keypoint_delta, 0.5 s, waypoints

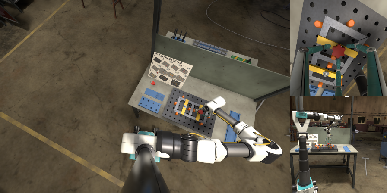R 540 1116 269, 0 100 0, -50 -1 -87, 61, tips 0 -37 199, 32 19 200, -32 18 200. Base. Camera 2043, -1 93 36, 100 1 0

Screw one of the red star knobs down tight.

R499499500469500505533501497t500503500i498498500m502499500 B500500500
